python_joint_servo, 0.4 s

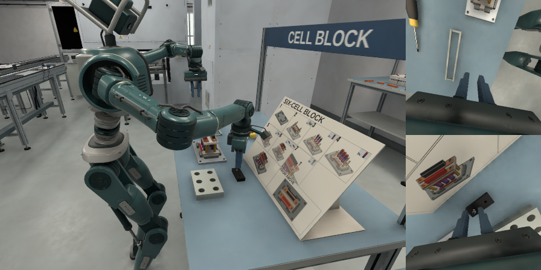R joints 71 56 -81 99 -102 85 -111, 465 -285 48, 0 0 -100, -44 -90 0, 22. L joints 106 47 -96 120 -77 90 -17, 375 160 202, 0 0 -100, -100 0 0, 20. Torso joints 430. Base. Camera 208 -950 484, 16 89 -42, 98 -18 -1
right.servo_j([1.236, 0.970, -1.407, 1.722, -1.774, 1.483, -1.939])
right.gripper.move(0.022)
left.servo_j([1.855, 0.816, -1.671, 2.100, -1.349, 1.566, -0.296])
left.gripper.move(0.020)
torso.move(0.430)
base.move(0.000, 0.000, 0.000)

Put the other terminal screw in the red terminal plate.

right.servo_j([1.212, 0.965, -1.415, 1.709, -1.792, 1.454, -1.944])
